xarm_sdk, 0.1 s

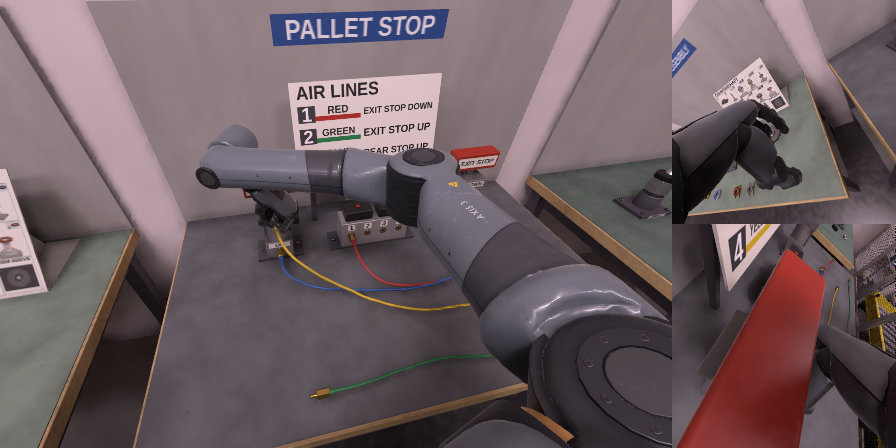R 651 -156 137, 11 26 -96, -45 -85 -28, 1, tips 16 33 107, 25 58 109, 6 45 64, -14 43 56. L 438 373 289, 0 0 -100, -100 -1 0, 38, tips 17 -9 123, 27 -84 125, 6 -44 75, -13 -40 67. Base. Head -28 42. Camera 123 -39 618, 66 -35 -67, -47 -88 0
right.set_servo_cartesian([650.6, -156.4, 136.6, -163.7, 1.5, -27.6])
right.set_gripper_position(12)
right.move_thumb(16.4, 33.4, 106.6)
right.move_index(24.9, 57.6, 109.5)
right.move_middle(5.6, 44.8, 63.6)
right.move_ring(-13.6, 43.3, 56.3)
left.set_servo_cartesian([438.0, 373.3, 288.8, -179.9, 0.1, -89.7])
left.set_gripper_position(338)
left.move_thumb(16.6, -9.2, 123.4)
left.move_index(26.9, -83.8, 124.9)
left.move_middle(5.6, -44.0, 74.6)
left.move_ring(-13.1, -40.5, 66.6)
base.move(0.0, 0.0, 0.0)
head.move(-28.0, 42.0)

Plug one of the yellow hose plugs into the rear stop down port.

right.set_servo_cartesian([653.4, -157.0, 136.5, -163.7, 1.6, -27.5])
right.set_gripper_position(9)
right.move_thumb(15.3, 32.8, 106.1)
right.move_index(24.9, 58.6, 109.4)
right.move_middle(5.6, 44.8, 63.7)
right.move_ring(-13.5, 43.4, 56.3)
left.set_servo_cartesian([439.1, 373.2, 288.3, -180.0, 0.1, -89.7])
left.set_gripper_position(339)
left.move_thumb(16.8, -9.1, 123.4)
left.move_index(27.3, -83.9, 124.9)
left.move_ring(-13.5, -40.4, 66.2)
base.move(0.1, 0.0, 0.0)
head.move(-27.9, 42.0)
